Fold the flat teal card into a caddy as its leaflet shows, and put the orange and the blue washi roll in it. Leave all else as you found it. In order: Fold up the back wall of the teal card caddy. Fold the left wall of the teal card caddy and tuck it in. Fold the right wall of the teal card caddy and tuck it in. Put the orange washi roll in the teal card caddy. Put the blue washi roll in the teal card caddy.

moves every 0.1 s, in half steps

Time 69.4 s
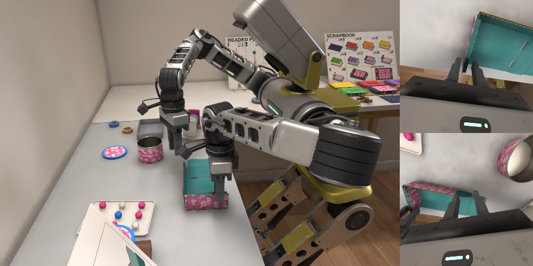C526 R479610444500600495457505590033e498543516 L510618402500600500496500600026e552556345

R500508514506534499492 L492462499502510502505
R500506512506536499500 L490472498501520506500
R500506512506536499492e509488493 L488484498503528509504
R500506512506534499500e510486491 L486492500504534511500
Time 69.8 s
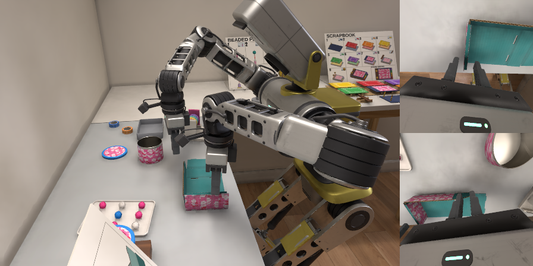C526 R479611447500600499483501598017e500541515 L507613402495600502513498599035e554555344

R500506510506532499493 L486494500504534511504
R499504506504520499500 L486496498504534511500
R500502502500508500496 L486496498504534511504
L488494500504534511500
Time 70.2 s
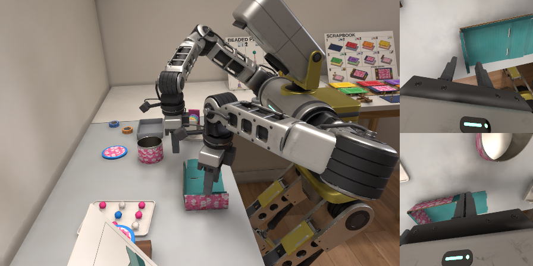C526 R479612448500600502495498600002e501540514 L505612402489599507535497594043e556558342

R500500500500498500497 L486494500504532511504e511508494
L486494500504532511500e511504496
L486494500504532511504
L488494500502534511500
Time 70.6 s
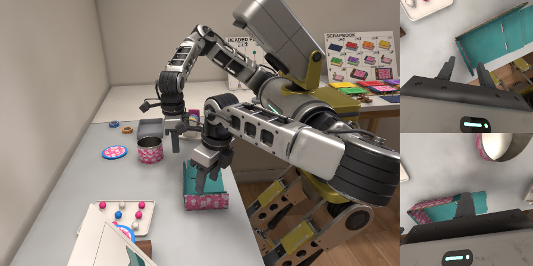C526 R479612448500600502494498600000e501540514 L501610402483598514560499580051e559560340

L488494502502534511504
L489496504504534511500
L489498506505532509505
L488500510505532509500
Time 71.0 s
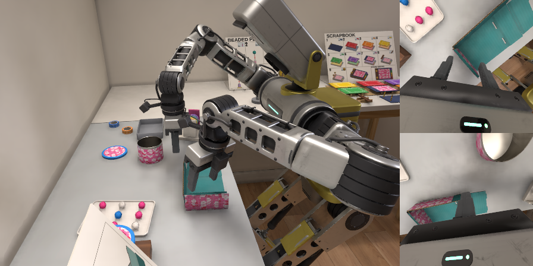C526 R479612448500600502494498600000e501540514 L499609403480596522578502562060e559563339

L488502512504534511504
L487504516504534511500
L487504520504532511504
L488506522504532511500
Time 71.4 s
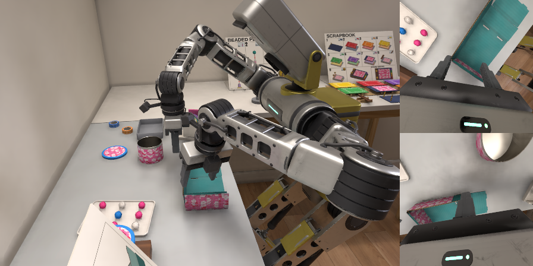C526 R479612448500600502494498600000e501540514 L496610407479593530591507540068e558565339

L490506523504534511504e491502503
L488506522504534511500e489500504
L488506522504534511504
L490506523504534511500
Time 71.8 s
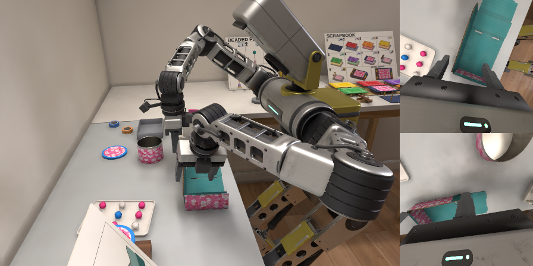C526 R479612448500600502494498600000e501540514 L493612412481590538598514516076e556566340

L490504521504530511500
L494504513501518506500
hold
hold
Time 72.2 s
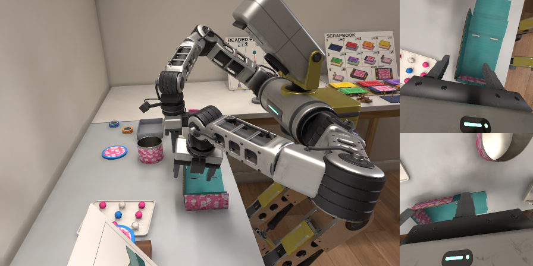C526 R479612448500600502494498600000e501540514 L492612414482589541598518505076e553566340

hold
hold
hold
L500498500
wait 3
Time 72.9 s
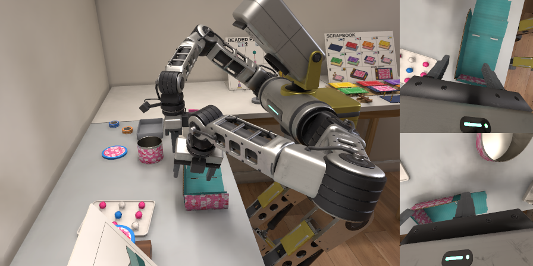C526 R479612448500600502494498600000e501540514 L492612414482589541598518505076e553566340

L502528500
L502554500500502500495
L504558501
R500506500 L506548501500500500496e500510498
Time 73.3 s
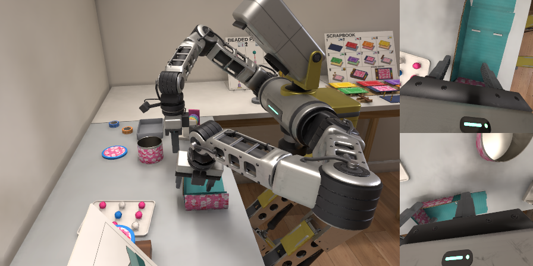C526 R479612448500600501494499600000e501540514 L493622414482589541598518504067e553570340

R504536499498502500500 L506534501
R509566497494502499500 L504524501
R518564499492500499500e489516506 L502526500
R531544499492500501500 L500526500
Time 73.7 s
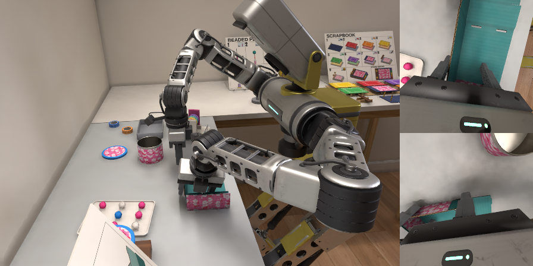C526 R483624448501600497495503600000e498543514 L494626414482589541598518504067e553571339

R537524496492500501500 L500526500
R540510492492500499500
R537502482494500499500 L500526500
R533500471494500499500
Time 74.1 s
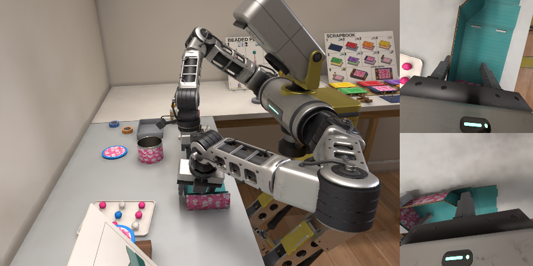C526 R491626445500600492495508600000e499542515 L494626414483589542598517505067e553571339

R528502464 L500526500500500502500
R523502461
R515502460e505498458
R508500467
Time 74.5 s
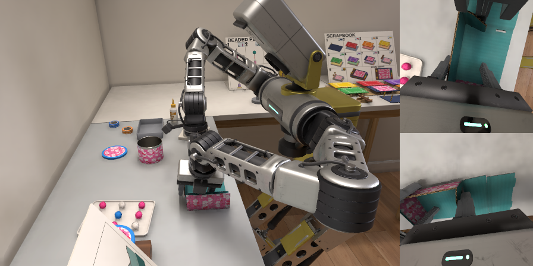C526 R496626437501600491495509599000e500542508 L494626414483589542599516505066e553571339

R504498513502500500500
R503498565504500501500
R503496592506500501500
R507496592508500499500e514480571
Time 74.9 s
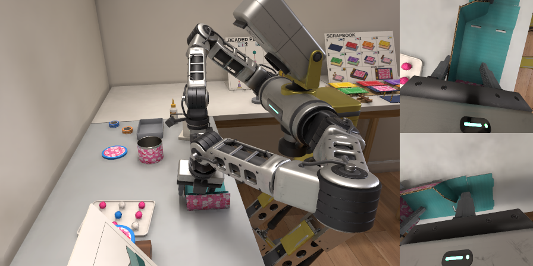C526 R497625451500600494495506600000e501539517 L494626414483589542599516505066e553571339

R509498593510500500500e519482566
R508502586510500500500e518488562
R505514566508500499500e510496540
R504526539506500499500
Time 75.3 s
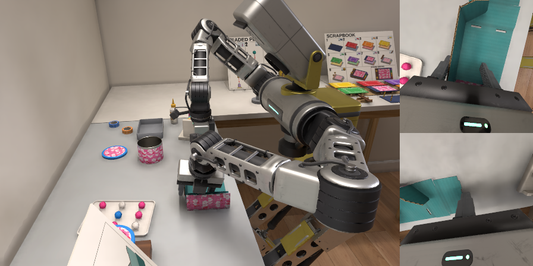C526 R499627467500600500495500600000e504537529 L494626414483589542599516505066e553571339

R502524514504500499500
R500516500
R502506490
R503504484
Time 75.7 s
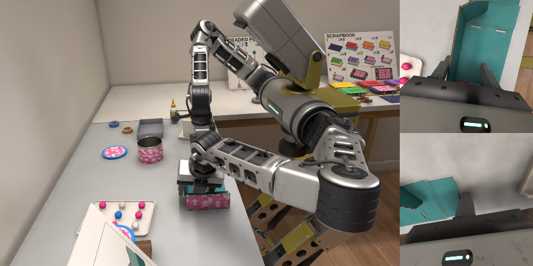C526 R499629467500600502495498600000e503537528 L494626414483589542599516505066e553571339

R501504480
R500502478
R498496486
R498490486
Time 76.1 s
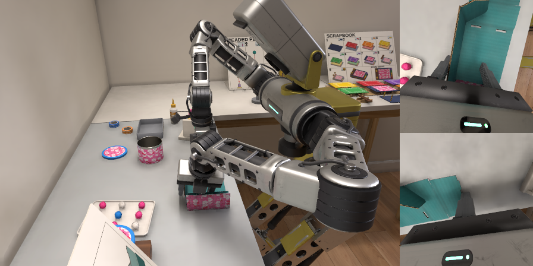C526 R500629466500600503495497600000e503537526 L494626414483589542599516505066e553571339

R500482488
R500478488
R500474486
R501470484
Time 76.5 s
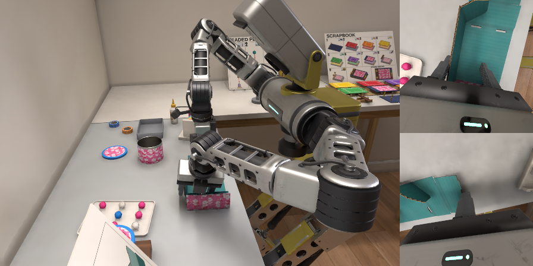C526 R500624465500600503495497600000e504536527 L494626414483589542599516505066e553571339

R499470482
R500472478
R500474476e508488487
R501476472
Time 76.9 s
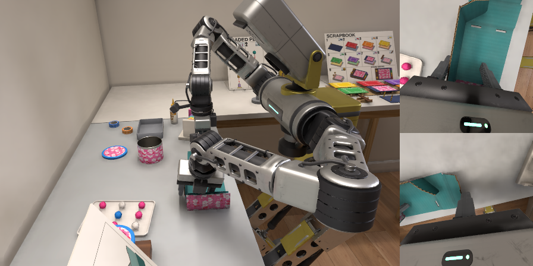C526 R500618462500600502495498600000e506534526 L494626414483589542599516505066e553571339

R501480470
R501482472496500499530
R496478489484500499500
R488480508470500499540
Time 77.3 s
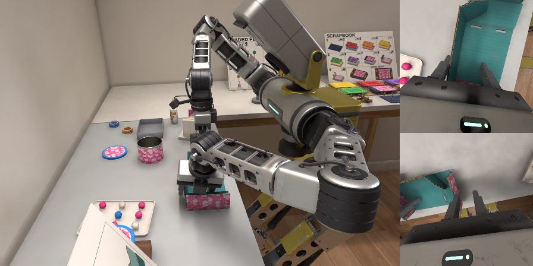C526 R500613458500600494495506600043e506534526 L494626414483589542599516505066e553571339

R479498517464500498523
R477522514464500498500
R477538506464500498500
R480544497464500498500e492550558
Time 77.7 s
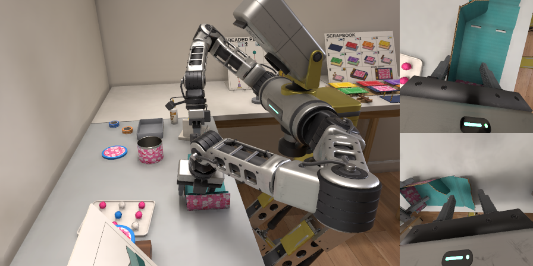C526 R495618460502594466495534594053e505542544 L494626414483589542599516505066e553571339

R489540492466500498500e495544544
R497530491472500499500
R499516494484500499500
hold
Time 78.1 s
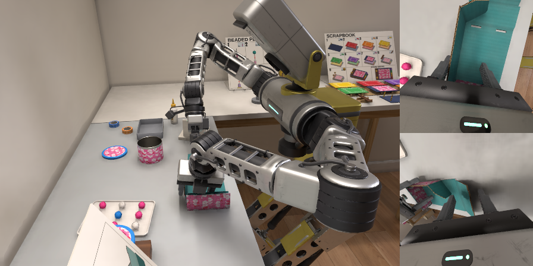C526 R495623459502587451495549587053e504550552 L494626414483589542599516505066e553571339

hold
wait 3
R496502499
hold
R498502498
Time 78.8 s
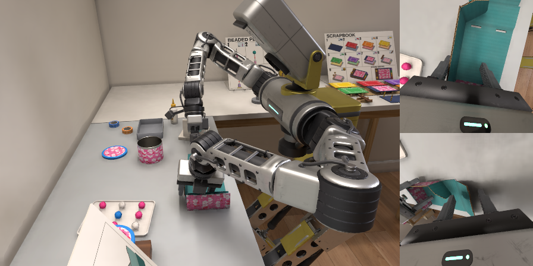C526 R494623459502587451495549587053e504550552 L494626414483589542599516505066e553571339

hold
hold
R499502484496500499500
R501500468494500499500
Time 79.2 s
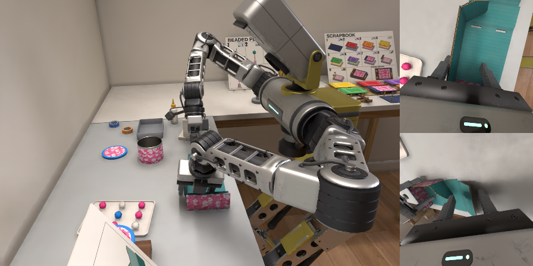C526 R494624456503586450495550586053e503550551 L494626414483589542599516505066e553571339

R500500462500500500500
R498500463508500501500
R498500463518500501500
R500502465526500500500
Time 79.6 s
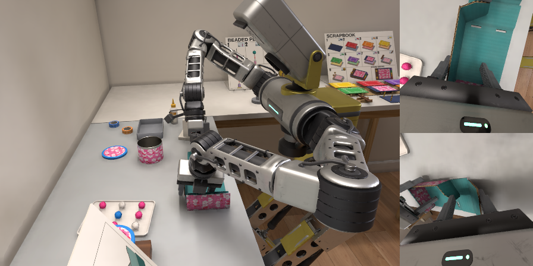C526 R495623449502591458495542590053e500547540 L494626414483589542599516505067e553571339

R496496475534502502500
R497488483538502500500e506464414
R499480484538500502500e512466415
R499480484536500502500e511476419
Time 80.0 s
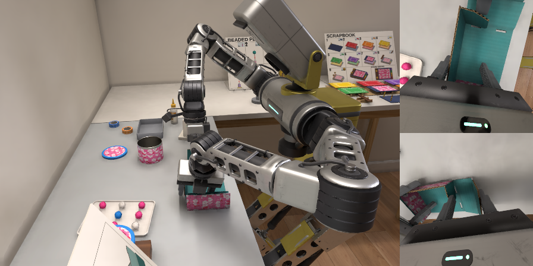C526 R495620445501599485495516599053e501540522 L494626414483589542599516505066e553571339

R499482482526500500500e511486437
R502480478512500500500
R506476475494500501500
R511474471478500498500
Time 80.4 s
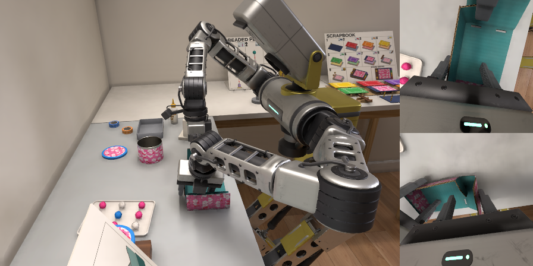C526 R496615440500599489495511599053e503537513 L494626414483589542599516505067e553571339

R513478470470500497500
R515482468468500499500
R515486468472500499500
R513490470476500498500
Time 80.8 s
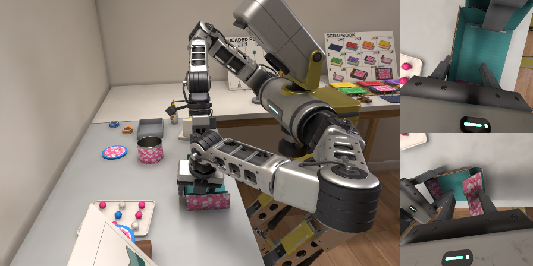C526 R499611434501595468495532595053e502538520 L494626414483589542599516505066e553571339

R511496471480500497500
R510500479484500497500
R507498519488500498500e506498539
R501496565490500498492
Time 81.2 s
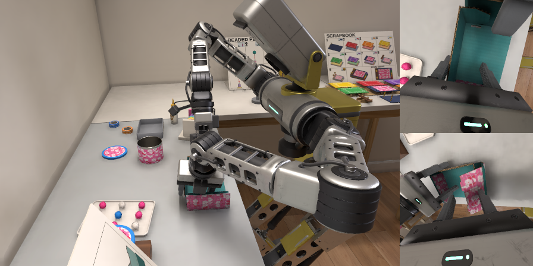C526 R501610435502591458495542590051e502539524 L494626414483589542599516505067e553571339

R497490593492500499500
R495486601492500501500
R492492606494500499500e536530624
R490506606496500499500e539542616
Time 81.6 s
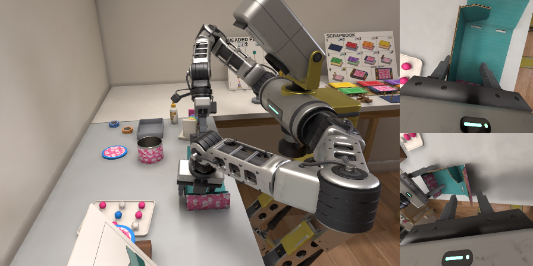C526 R501607454502588453495548588045e507543550 L494626414483589542599516505066e553571339

R493540578496500499500e525546583
R496568546496500499500e507542546
R497552520
hold
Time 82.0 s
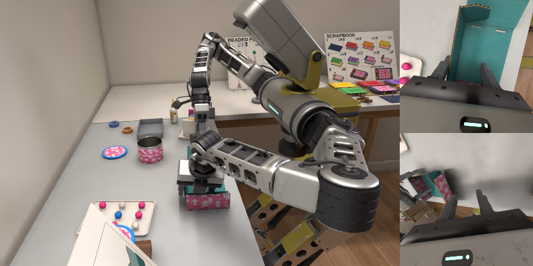C526 R500617466502586450496551586045e510552562 L494626414483589542599516505067e553571339

R498502500
hold
R501502496
R512502476498500500500
R526502456
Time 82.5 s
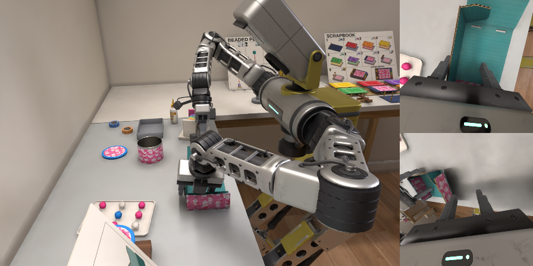C526 R501617464502586449496551586045e509551560 L494626414483589542599516505067e553571339

R531498446498500500500
R529494446e487466445
R523492447e489466441
R517490448502500498500e490470440
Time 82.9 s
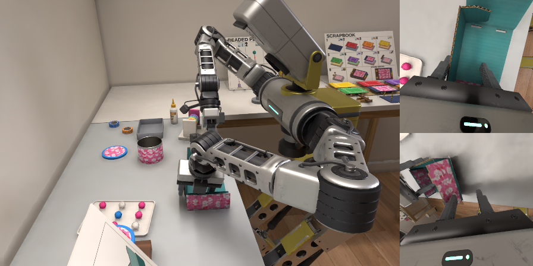C526 R507616452502586449496551586045e506544548 L494626414483589542599516505067e553571339

R511492447e488476439
R505496448502500500500
R502500452502500500500
R501504456502498500500
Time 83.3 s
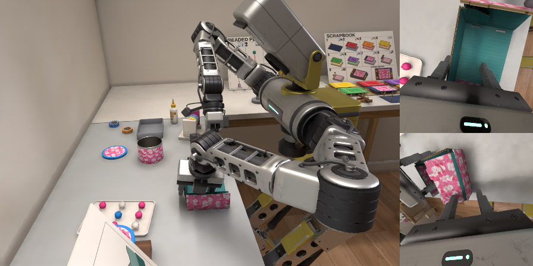C526 R509615441502587451496549587045e504539535 L494626414483589542599516505067e553571339

R499508459
R498512463504500499500
R498518475516500501500
R500522488530500501500
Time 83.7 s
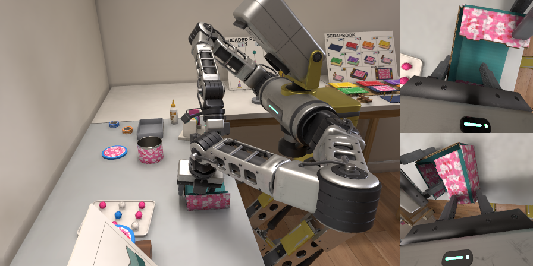C526 R509617435503589454495547588045e502539524 L494626414483589542599516505067e553571339

R499524494538500502500e507488424
R499526496540500501500e509492420
R498528500538500500500
R497528504536500502497
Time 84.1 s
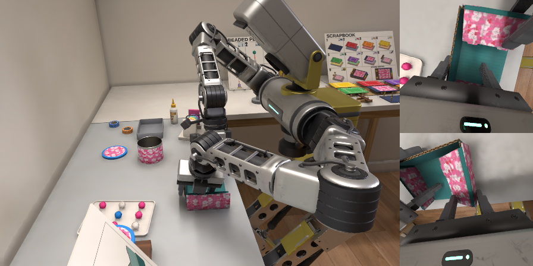C526 R510622434501599483495517598045e503538508 L494626414483589542599516505067e553571339

R497526506532500501500
R499524508524500500493
R498518510514500500500
R498512510506500501493
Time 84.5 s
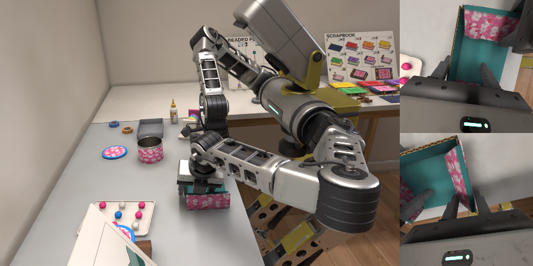C526 R510626435501600501495499600037e504539499 L494626414483589542599516505066e553571339

R498506512
R498502512500500500490
R496500512
R496500513
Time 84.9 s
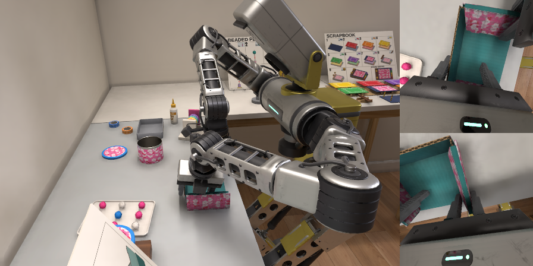C526 R510627437500600501495499600022e504539500 L494626414483589542599516505066e553571339

hold
R497500508502500500484
hold
hold
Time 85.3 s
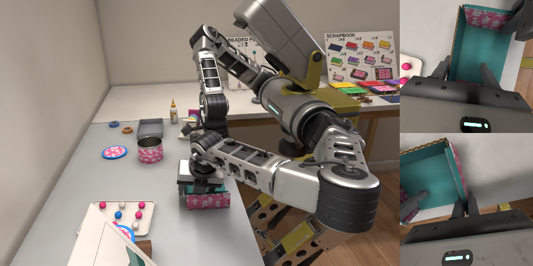C526 R509626438500600500494500600009e504539502 L494626414483589542599516505066e553571339

hold
R499502504
R499502508
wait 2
R499500504 L496500497497500504504
R498500502 L495470495497500504509
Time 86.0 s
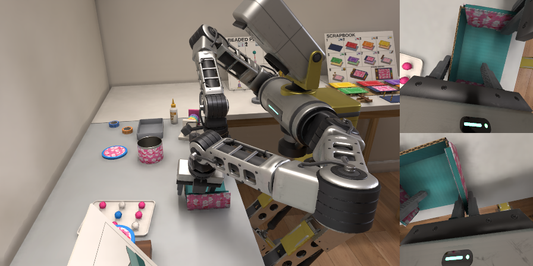C526 R509626438500600501494499600009e504539502 L493626414484589542599516505070e553571340

R498500500 L493430493
L489410490498500502508
L471434491496500487500e470462521
L454468498492500474509
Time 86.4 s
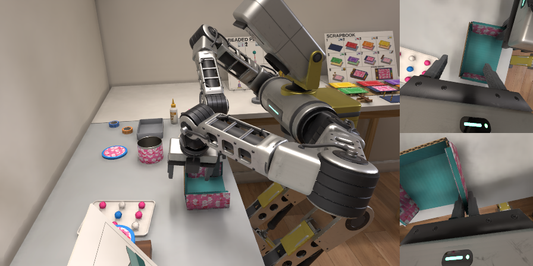C526 R509626438500600501495499600009e504539502 L489610412488591540599511505093e551566341

L444492507489500468500
L445504515489500468514
L448508534487500469500
L454510555485502471504
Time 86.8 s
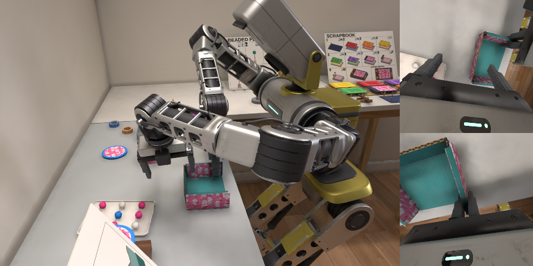C526 R509626438500600501495499600009e504539502 L478610416509594533599489505106e532561355

L475510577484502477500e423482595
L495512588486502486500e443484584
L512518577491502492500e464496557
L517528554494502497500e481502531
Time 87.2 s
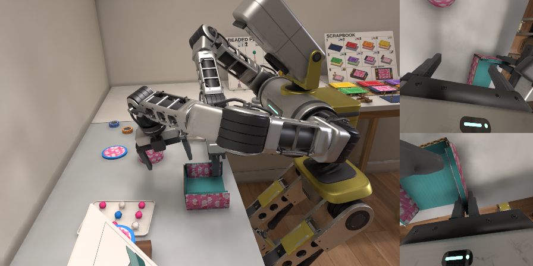C526 R509626438500600501495499600009e504539501 L476613433522595523597476504110e518559373

L512530526498500500500
R500502500 L505526507
R500506500 L500524500
R500510500 L500522500500500500500
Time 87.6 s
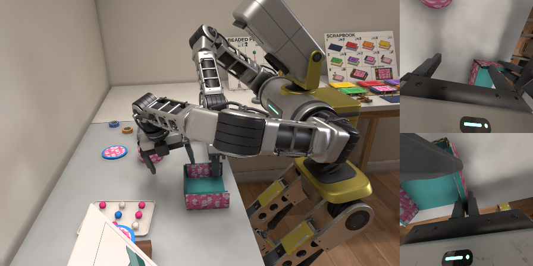C526 R509626438500600501495499600009e504539501 L478619437522595522597476505110e517560374

R500514500 L500522500
R500518500 L500528500
L500526500
L500524500
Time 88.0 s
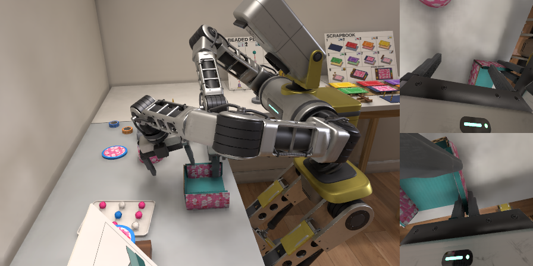C526 R509627438500600501495499600009e503539501 L478620437525594522596474504110e516562375

hold
hold
R500508500502500498517 L498500498
R500500498 L495476493
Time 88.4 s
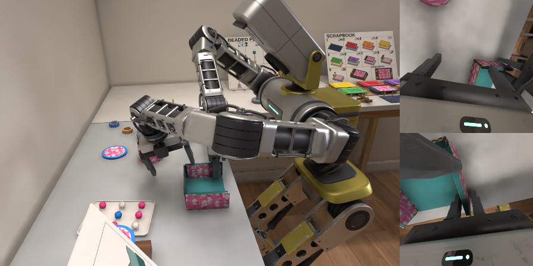C526 R509628438501600502495498600026e503539501 L478620436525594522596474504110e516562375

L487450471e518470489
R502490498 L481438446
R500480500e509486506 L485452431499500506500
R498466500 L493464422501500506500
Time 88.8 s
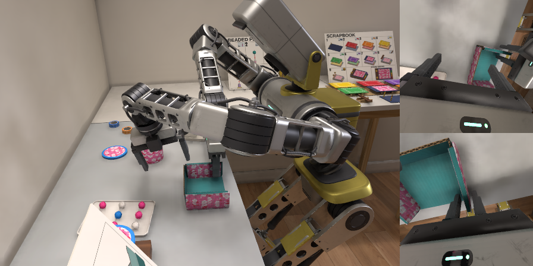C526 R509625438501600502495498600026e504538501 L475609426522595521597477505110e520557371

R500458500 L502470417501500508500
R498458502 L508474414498500510500e545490449
R486452510 L520476416498500510500e554490446
R474450524500500502505 L530478416499500508500e558498445
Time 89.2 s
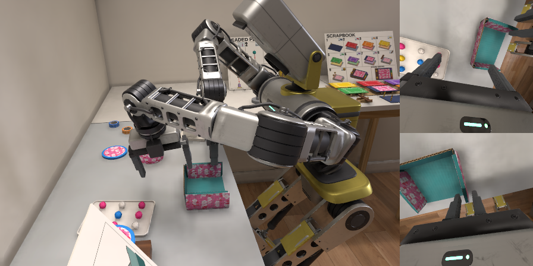C526 R507614439500600501495499600026e506535505 L478602406514597522599485505110e531556359

R454464545 L534482418499500508500e562504445
R439482563499500504504 L534482420498500510500e561508449
R427492573 L534482420498500510500e562510454
R425492575501498504504 L531482424501500508500e557514461
